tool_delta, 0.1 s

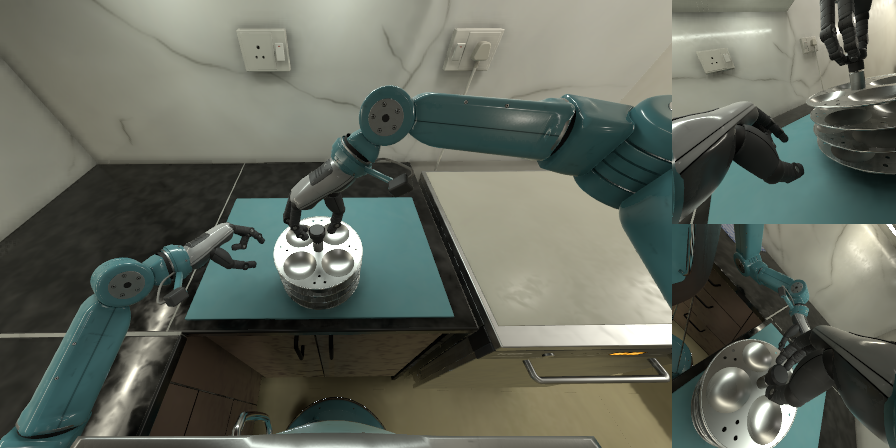R -34 317 271, 0 100 0, -99 0 -14, 35, tips 15 22 124, 24 71 125, 6 72 125. L -186 423 297, 58 79 22, -24 42 -87, 25, tips 16 -19 125, 16 -74 126, 6 -43 74. Base. Head 0 48. Camera 507, 0 74 67, 100 0 0

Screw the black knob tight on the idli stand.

R500501501500500449501t500500500i500500500m500500500 L500500500500500500499t500500500i500500500m500499500
